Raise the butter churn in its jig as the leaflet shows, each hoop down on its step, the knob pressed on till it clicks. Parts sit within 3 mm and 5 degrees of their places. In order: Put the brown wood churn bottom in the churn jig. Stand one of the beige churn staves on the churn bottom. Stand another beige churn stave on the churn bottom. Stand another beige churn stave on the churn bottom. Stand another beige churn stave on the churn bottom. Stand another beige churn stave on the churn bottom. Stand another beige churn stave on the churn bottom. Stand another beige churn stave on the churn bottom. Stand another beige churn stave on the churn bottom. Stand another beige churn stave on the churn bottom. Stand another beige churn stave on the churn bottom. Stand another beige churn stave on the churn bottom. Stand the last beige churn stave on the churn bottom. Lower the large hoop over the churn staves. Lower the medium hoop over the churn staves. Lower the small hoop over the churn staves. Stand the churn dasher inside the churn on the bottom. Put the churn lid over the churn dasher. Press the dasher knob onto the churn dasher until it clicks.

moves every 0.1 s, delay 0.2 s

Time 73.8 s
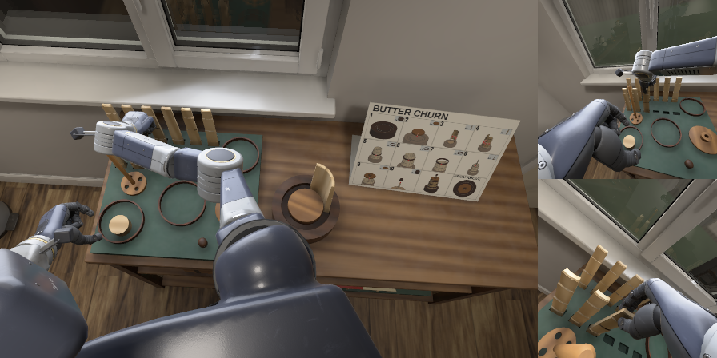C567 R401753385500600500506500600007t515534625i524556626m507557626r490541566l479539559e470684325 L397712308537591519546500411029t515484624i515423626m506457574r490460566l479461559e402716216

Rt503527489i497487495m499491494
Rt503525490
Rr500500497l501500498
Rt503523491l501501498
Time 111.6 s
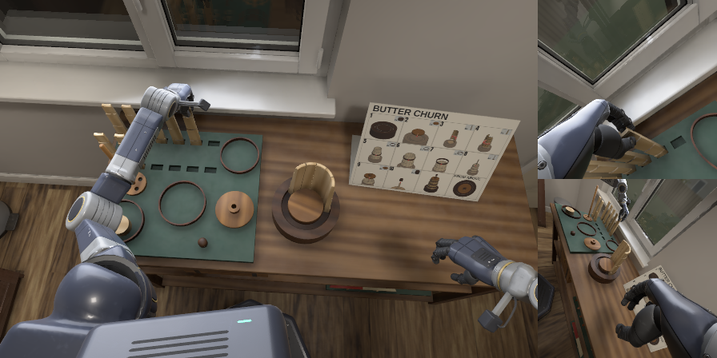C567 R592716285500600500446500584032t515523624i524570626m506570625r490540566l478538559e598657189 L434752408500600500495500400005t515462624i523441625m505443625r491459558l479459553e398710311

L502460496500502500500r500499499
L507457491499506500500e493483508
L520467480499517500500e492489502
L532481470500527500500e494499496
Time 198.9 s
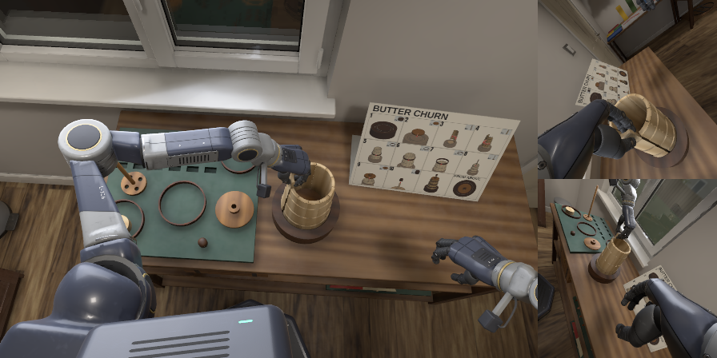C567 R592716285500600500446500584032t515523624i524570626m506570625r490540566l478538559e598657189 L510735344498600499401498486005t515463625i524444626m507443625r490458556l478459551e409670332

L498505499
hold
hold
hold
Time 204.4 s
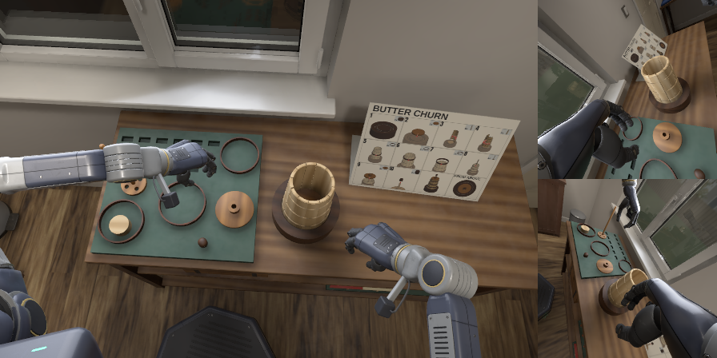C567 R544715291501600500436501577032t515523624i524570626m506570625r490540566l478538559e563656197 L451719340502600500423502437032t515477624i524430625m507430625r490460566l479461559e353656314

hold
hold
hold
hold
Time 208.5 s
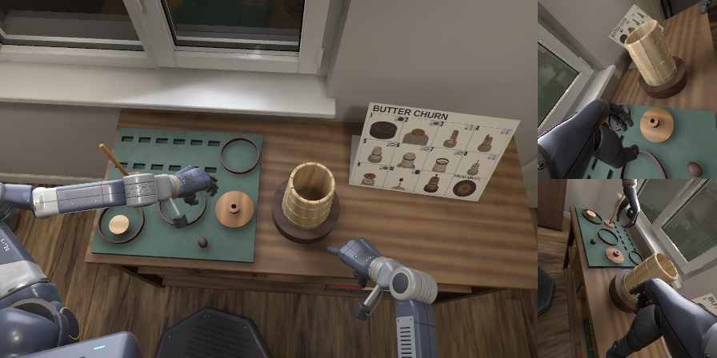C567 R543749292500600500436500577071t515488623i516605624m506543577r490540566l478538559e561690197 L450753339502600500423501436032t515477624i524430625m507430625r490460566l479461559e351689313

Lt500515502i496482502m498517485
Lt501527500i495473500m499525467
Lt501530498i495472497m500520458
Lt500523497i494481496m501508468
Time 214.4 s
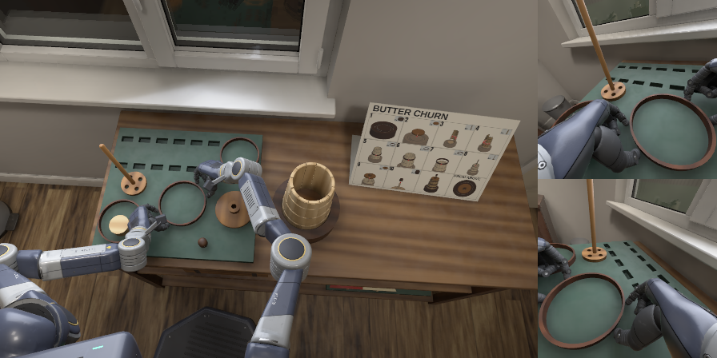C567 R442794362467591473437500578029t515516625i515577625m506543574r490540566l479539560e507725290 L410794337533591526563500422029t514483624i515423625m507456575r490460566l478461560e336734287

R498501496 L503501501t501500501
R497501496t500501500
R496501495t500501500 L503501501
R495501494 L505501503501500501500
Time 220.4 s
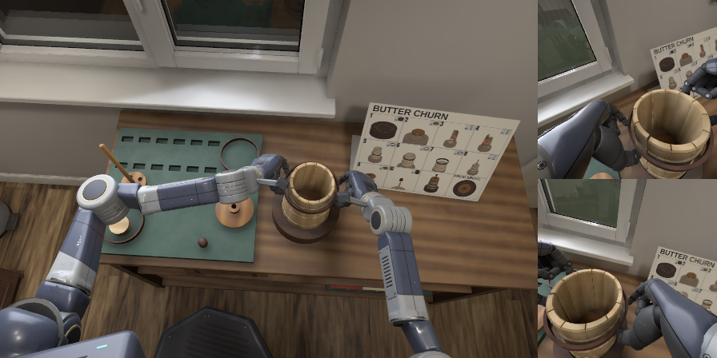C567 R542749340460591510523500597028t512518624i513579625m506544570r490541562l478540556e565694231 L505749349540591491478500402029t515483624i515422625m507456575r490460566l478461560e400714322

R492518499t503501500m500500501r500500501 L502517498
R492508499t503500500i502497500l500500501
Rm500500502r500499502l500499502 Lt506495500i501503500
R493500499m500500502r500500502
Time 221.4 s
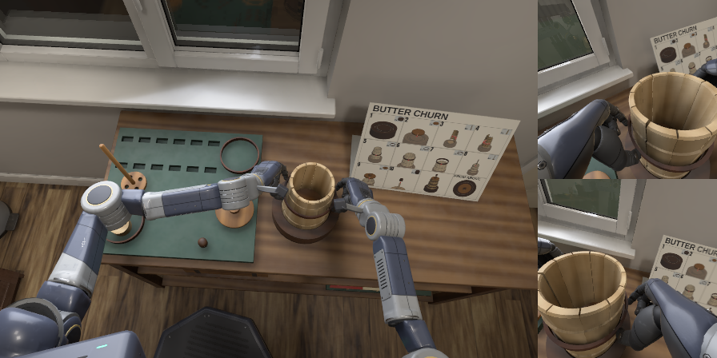C567 R542758340460591510523500597028t512518624i513579625m506543572r490541564l478539557e565701232 L505759349540591491478500402029t515484625i515423625m507456575r490460566l478461560e399720321

R492505498 L501504495e501500499
R492509498m500500501 L501507496e501504498
R493512498t503501501 L502511496
R494515499i502496500 L502513497
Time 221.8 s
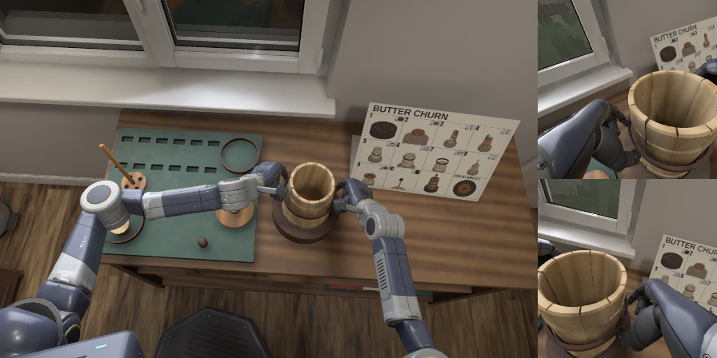C567 R541760340460591510523500597029t512517624i513579625m506543572r490541564l478539558e565702232 L505760348540591491478500402029t515483624i515423625m507456575r490460566l478461560e399720320

R493517499t503502500m500500499r500500499 L502515497
R493519499e498510505 L502518497
R493520499t503501500e498510506 L503519497i501503500
R492520499i502497500e498511505 L502518497
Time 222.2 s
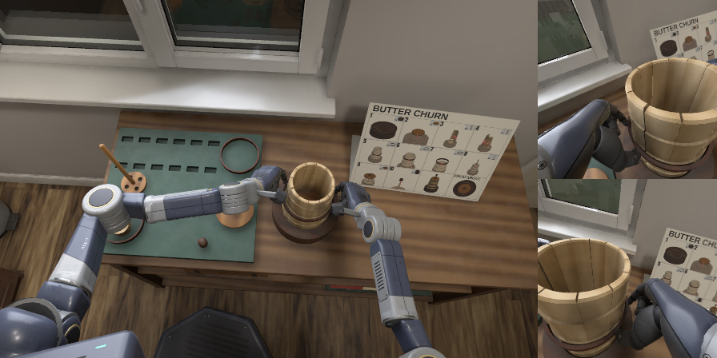C567 R541766340460591510523500597029t512517624i513579625m506543573r490541564l478539558e565705232 L505766348540591491478500402029t515483624i515423625m507456575r490460566l478461560e399723320

R492517499 L502515497
R493513499t503500500 L502511497t506496500
R493510499r500500501 L503508497
R493509499t503501500 L503507497
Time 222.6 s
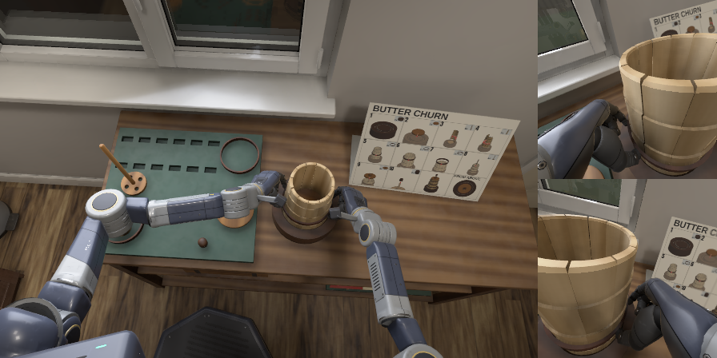C567 R541774340460591510523500597029t512517624i513579625m506543572r490541564l478539558e564709233 L505774348540591491478500402029t515483624i515423625m507456575r490460566l478461560e399727318

R493509499i502496500 L502507497
R493506499t503502500r500500499 L502505497e503500500
R493504499t503503500i502494500m500500499l501500499 Lt505495500
Rt503505500i502492500m500500497r500500497l501501498
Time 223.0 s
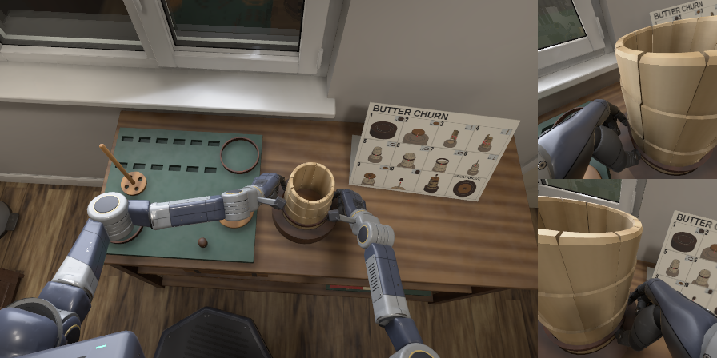C567 R541778340460591510523499597029t512517624i513579625m506543572r490541565l478539558e564712233 L505778348541591491478500402029t515484624i515423625m507456575r490460566l478461560e399729317

Rt503506500i502491500
Rm500500497r500500497l500500498
Rt503504500i502493500m500501498r500501498l500500498 Li501502501
Rt503502500i502495500
R495501499t503501500i502496500m500500501l500501500 L501500497
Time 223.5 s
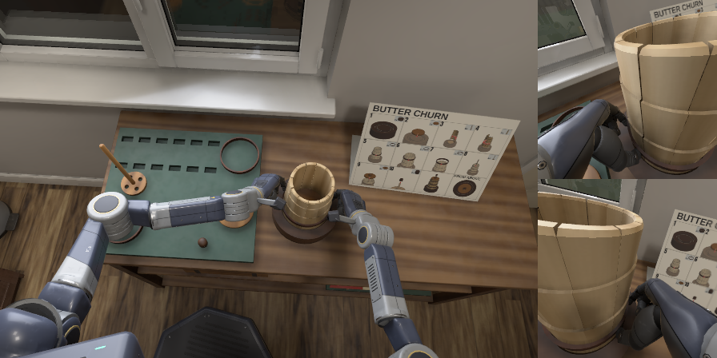C567 R542778340460591510523499597027t512518624i513578626m506543568r490541561l479540556e564713233 L505779348541591491478500402029t516484624i515423625m507456575r490460566l478461560e399729317

R497501498t503500500r500500502l500500501 L499500498
R501501498i502497500m500500503l500500502 L495499500t504496501
R505500497r500499503 L492499501i500502499
R506499496t501500500m500500502l501499502 L491498501t501498500i500500499
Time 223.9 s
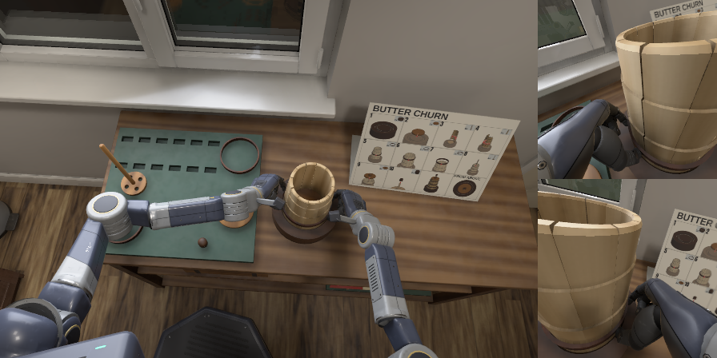C567 R542779340459591510523499597028t513518624i514578626m506544569r490541561l478540555e564713233 L504779348541591491478500402028t517483624i516423626m507456575r490460566l478461560e399729317

R506498497t500498500i499501500m500500504r500499503l501499503 L491498501t498501500i499498500
R503497498i499501500 L493497500t496503499i499498500
R501496498l500500502 L496497499t496504500
R500487499i500501500m500500501r499500501e502489501 L498488499
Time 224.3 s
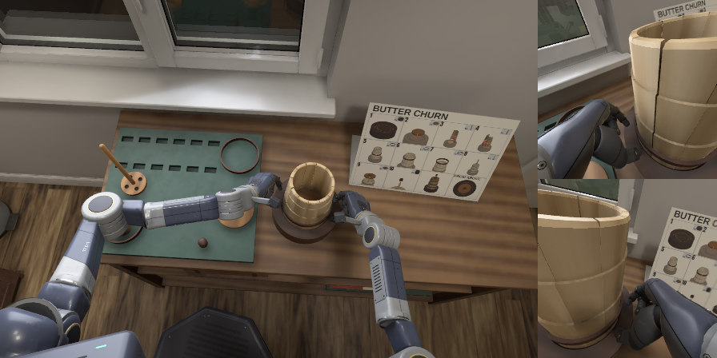C567 R545779339459591510522500597028t515517624i515576626m506544573r491540564l479539558e564715232 L501778349541591491478500402025t518480625i515424626m507456575r490460566l478461560e395730317

R499475499 L499475499
R498460499r500500501 L499459499e501479508
R498447500 L499448499e502473510
R499441500 L499441500e502471509
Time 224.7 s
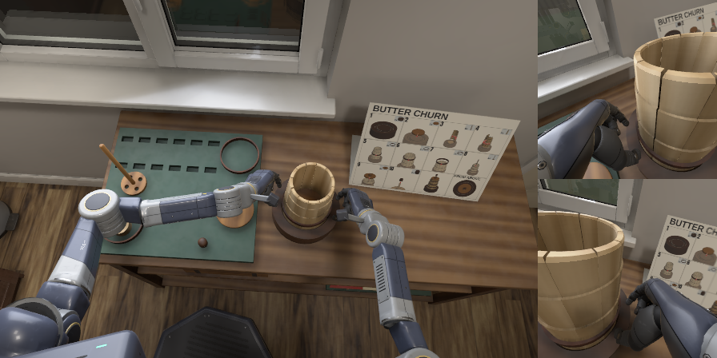C567 R545771339459591509522500597029t515516624i515577626m506544574r490540566l479539559e565711231 L501771349541591491478500402029t515484625i515423625m507456575r490460566l478461560e394728318

R499440499 L499439499e505470508
R498439499 L499439499e506467507
R497438498 L499440499e506468505
R483449498 L485451497
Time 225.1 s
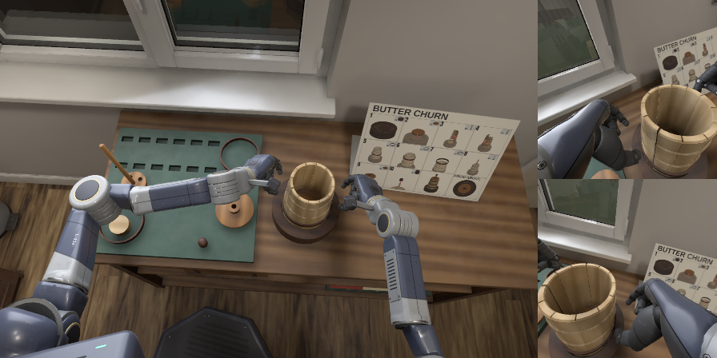C567 R545743339459591510523500597029t515516624i515578626m506544574r490540566l479539560e566694229 L501742349541591491478500402029t515484625i515423625m507456575r490460566l478461560e396711323

R461468498500499500500 L464469495500499500500
R444485499500498500500e497491511 L448485495500498500500
R437494499500497500500e499505516 L441494495500498500500e450506496
R435499499500497500500e499513521 L439499494500498500500e447508491
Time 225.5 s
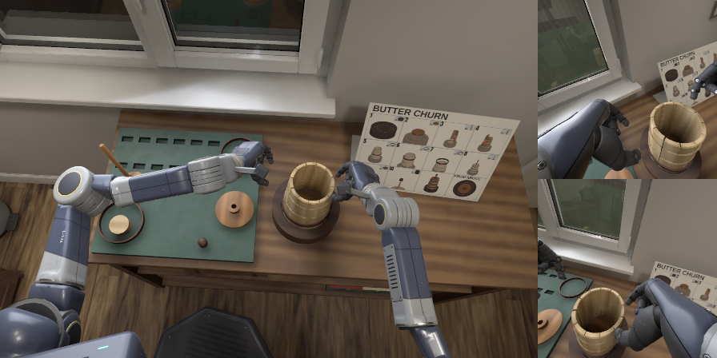C567 R531727338459591509521500598029t515516624i515578626m506544574r490540566l479539560e564684231 L488727347541591492480500402029t515484625i515423625m507456575r490460566l478461560e386706324

R436500499500497500500e496507527 L440500493499497500500e448509487
R437501498500497501500e494506531 L441502493499497500500e447512482
R438504498500497501500e491504534 L440505493500498500500e447514476
R439510498500497500500 L440511492500497500500e449517470
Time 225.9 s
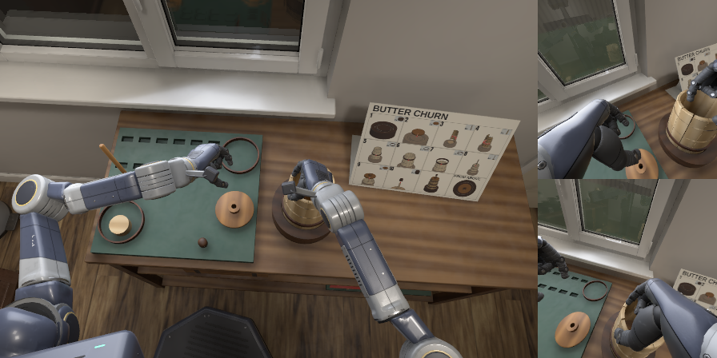C567 R503727338459591507517500599029t515516624i515578626m506544574r490540566l479539560e563687241 L462727345542591494484500401029t515484625i515423625m507456575r490460566l478461560e362710318

R441516498500497500500 L441517492499496500500e453521464
R443521498500496500500 L443522492499496500500e456525457
R445525499500495500500 L446525492500496500500e460527451
R447527499500496500500 L447527492500496501500e465527446
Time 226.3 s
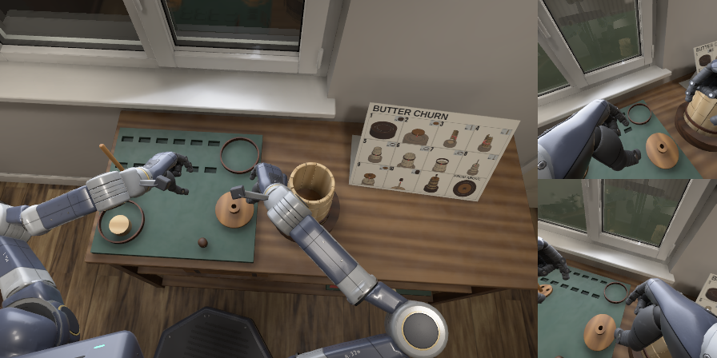C567 R481733338458591505513500599029t515516624i515578626m506544574r490540566l479539560e558686253 L440732343542590495489500401029t515484625i515423625m507456575r490460566l478461560e345716308

R448528499501496500500 L447528491500496501500e471525441
R447527499501495500500 L447528491500495500500e477523436
R447527498500495501500 L447527492500495500500
R447527498500496500500 L447527492500495501500
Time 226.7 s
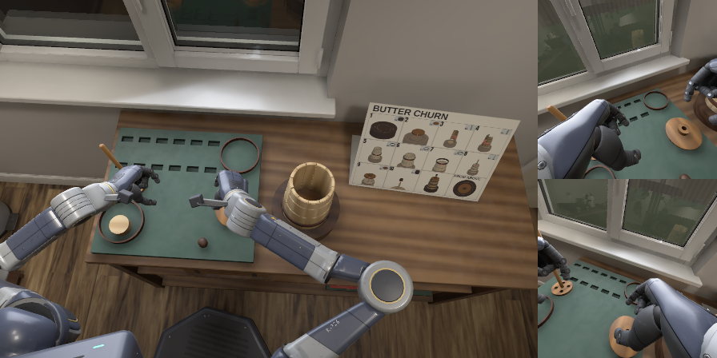C567 R457745338458591502505500600029t515516624i515578626m506544574r490540566l479539560e548690270 L416745340542591498495501400029t515484625i515423625m507456575r490460566l478461560e329728283

R448528498500496500500 L447528491500495501500e497513437
R459522498500496500500 L458522493
R476512498 L475512495500498500500
R488506499501499500500 L487507496
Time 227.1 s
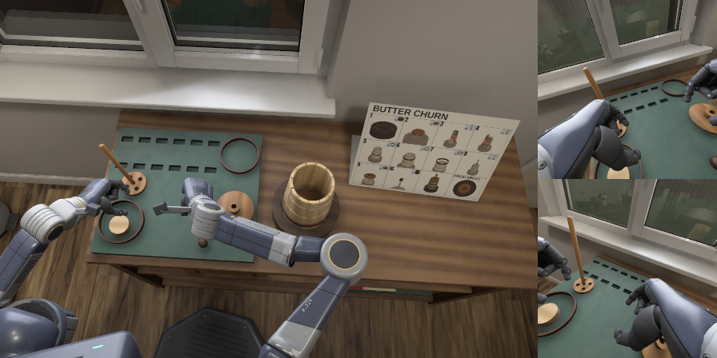C567 R434757337458591499498501600029t515516624i515578626m506544574r490540566l479539560e532699285 L393757337542591502502501400029t515484625i515423625m507456575r490460566l478461560e325736254

R491505500 L490505497
R490505499e490502505 L490505498500499501500e491483492
R489505499500499501500 L489505498e479459494
R489505499 L489505498500499500500e472432499
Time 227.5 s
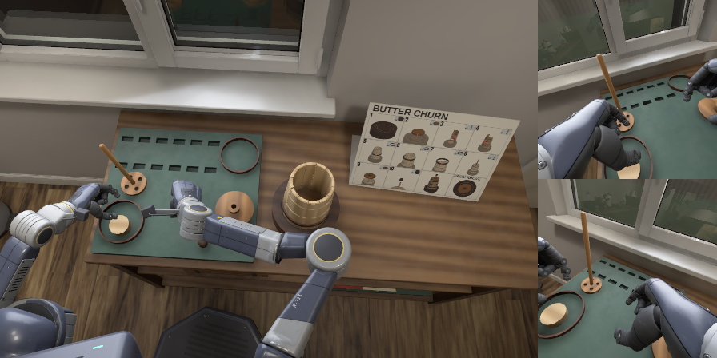C567 R427760337458591499497500600029t515516624i515578626m506544574r490540566l479539560e525703289 L387760336542591502503501400029t515484625i515423625m507456575r490460566l478461560e326738244

R489505499500499500500 L488505497500498500500e476421503
R490505499 L488505496500498500500e488444501
R483509499501498500500 L482509496500498499500e495457497
R467517499501497500500 L468517494500497499500e499447500
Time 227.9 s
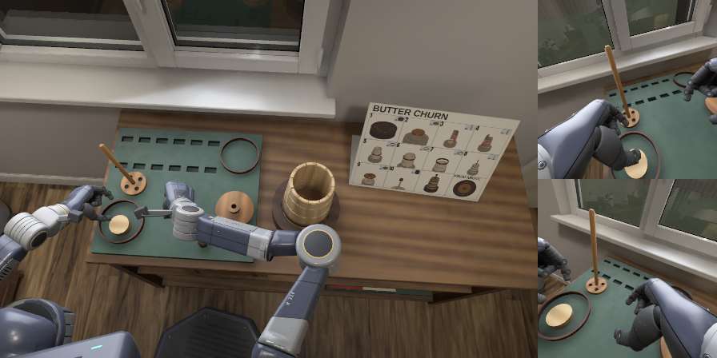C567 R422763337458591498495500600029t515516624i515578626m506544574r490540566l479539560e521704291 L381763335541591503506500400029t515484625i515423625m507456575r490460566l478461560e316712243

R456525499500496500500 L456524493500496500500e501449501
R456531498500496500500 L455530494500496500500e502475503
R465532498500497500500 L464532496501497500500e500498503
R481529499 L481529497
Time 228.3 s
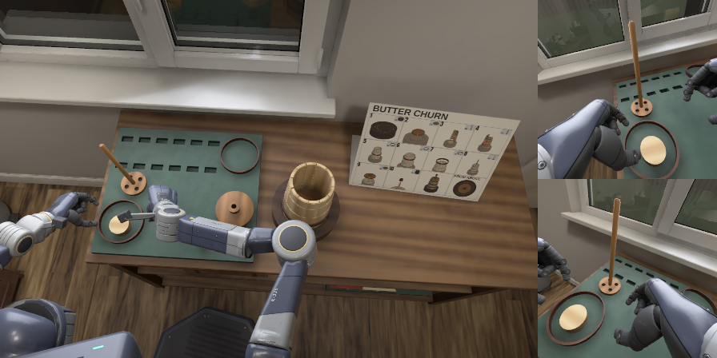C567 R407772337458591496490500600029t515516624i515578626m506544574r490540566l479539560e509709294 L366772333542591504510500401029t515484625i515423625m507456575r490460566l478461560e315691243

R495522499 L495522497500499501500
R501511499501500501500 L501511498
hold
L501499499
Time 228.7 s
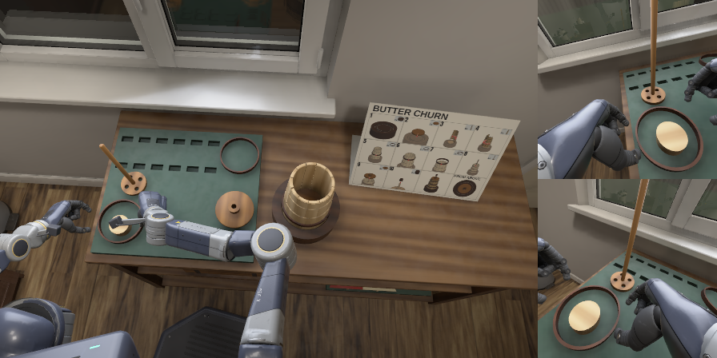C567 R399783337459591494488501599029t515516624i515578626m506544574r490540566l479539560e499717294 L359783332542591505513500401029t515484625i515423625m507456575r490460566l478461560e315694243

hold
hold
hold
hold
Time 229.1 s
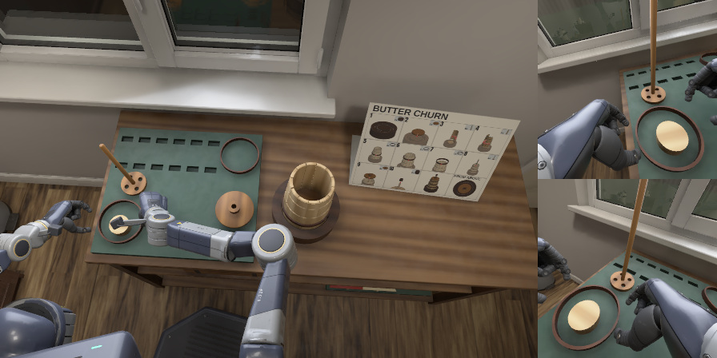C567 R400783337458591495488500599029t515516624i515578626m506544574r490540566l479539560e499718294 L359783332542591505513500401029t515484625i515423625m507456575r490460566l478461560e315693244

hold
R501508498 L502507499
R501516498 L503516499
R501520498e495509498 L504519499
R501518499 L503518498
R501516499 L502516498500501500500
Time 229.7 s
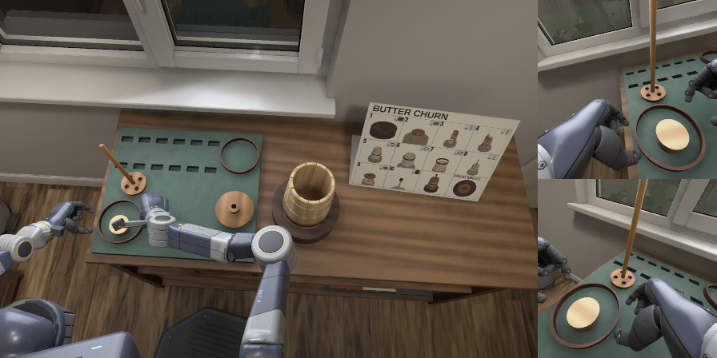C567 R400787337458591495488500599029t515516624i515578626m506544574r490540566l479539560e498720294 L359787332542591505513500401029t515484625i515423625m507456575r490460566l478461560e315695246

R500513498 L502513498
R498507498 L502507498
R497501498 L503502499
R497501498 L504502500
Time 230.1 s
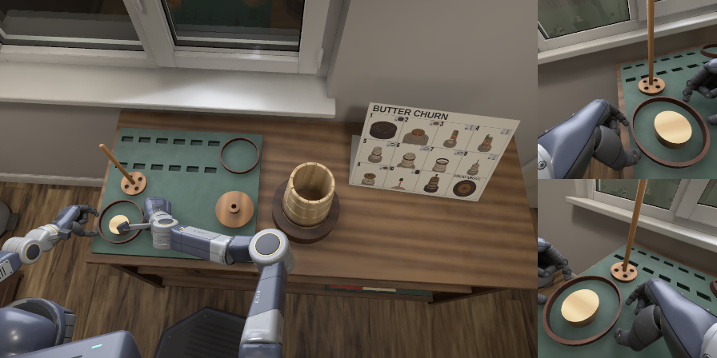C567 R400794337458591495488500599029t515516624i515578626m506544574r490540566l479539560e497724292 L360794332542591505512500401029t515484625i515423625m507456575r490460566l478461560e314700248

R497501499 L505502500t500501500
R497501499 L505502499
R497501498 Le501514492
R497501498 L503502499t501500499
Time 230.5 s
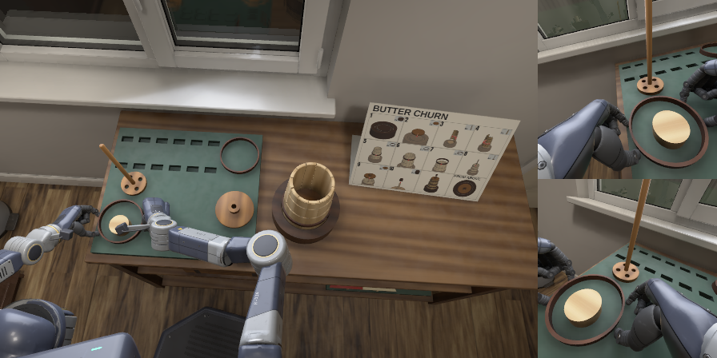C567 R399794337458591495488500599029t515516624i515577626m506544574r490540566l479539560e496724292 L361794332542591505512500401029t514484625i515423625m507456575r490460566l478461560e314699251

R496501498 L504502499
R496501497t501501501 L506502499
R495501497t502501501i501499499 L506502499i501499500
R495501497 L506502499
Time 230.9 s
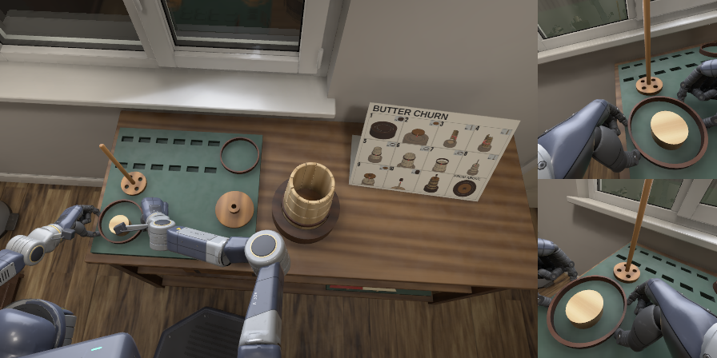C567 R398794337458591495488500599030t514516624i515578626m506544574r490540566l479539560e495724293 L362794332542591505512500401030t514484624i514423625m507456575r490460566l478461560e315703247

Lt502499501
Rt504501500 Lt503499501
hold
Rt505501501i501498501 Lt504499501
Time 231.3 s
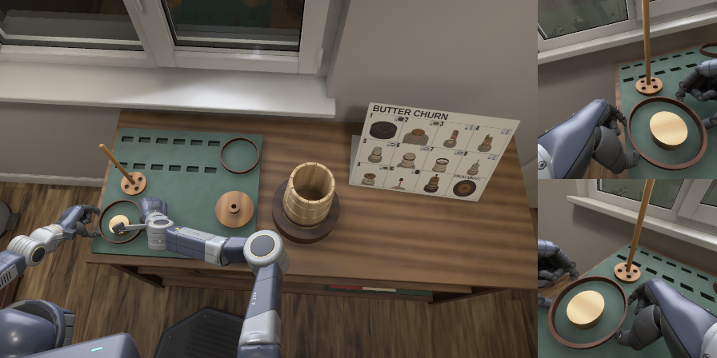C567 R397794337459591495488500599030t513516625i514578625m506544574r490540566l479539560e494724293 L362794332541591505512500401030t513484623i514422625m507456575r490460566l478461560e315706245

Rt505501501 Li502501500
R496500497i502498501 L506501498i502501501
R496496497t506502500 L506496499t504499501
R496488497i502498500e499492503 L506489499t502495500i501506500m500500498r500500499l501500499
R498474497i502497500e503484505 L507476499t502490499i502512499m500500497r500500497l501500497
